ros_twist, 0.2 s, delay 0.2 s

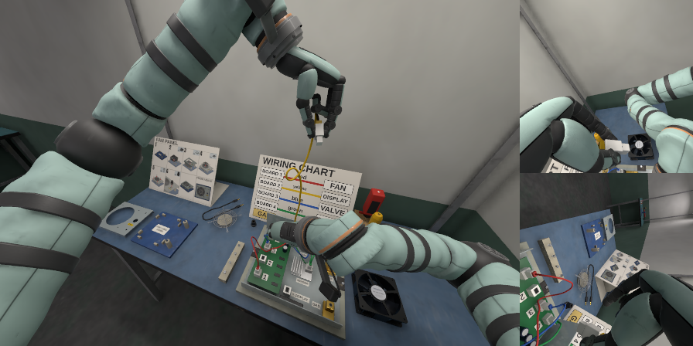R 393 -53 269, 54 -19 -82, 33 94 0, 28, tips 13 11 105, 13 68 106, 5 36 58. L 376 -80 549, -34 -8 -94, -24 97 0, 0, tips 8 -29 104, 15 -46 105, 5 -38 53. Base. Camera 123 2 643, 82 3 -57, 3 -100 0

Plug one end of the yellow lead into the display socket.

right_twist: {linear: {x: 0.000, y: 0.001, z: -0.003}, angular: {x: 0.00, y: 0.00, z: 0.00}}
right_gripper: {position: 0.034}
right_thumb: {thumb_x: 0.000, thumb_y: 0.000, thumb_z: 0.000}
right_index: {index_x: 0.000, index_y: 0.000, index_z: 0.000}
right_middle: {middle_x: 0.000, middle_y: 0.003, middle_z: 0.005}
left_twist: {linear: {x: 0.000, y: 0.000, z: 0.000}, angular: {x: 0.00, y: 0.00, z: 0.00}}
left_gripper: {position: 0.000}
left_thumb: {thumb_x: 0.000, thumb_y: 0.000, thumb_z: 0.000}
left_index: {index_x: 0.000, index_y: 0.000, index_z: 0.000}
left_middle: {middle_x: 0.000, middle_y: 0.000, middle_z: 0.000}
cmd_vel: {linear: {x: 0.000, y: 0.000}, angular: {z: 0.00}}
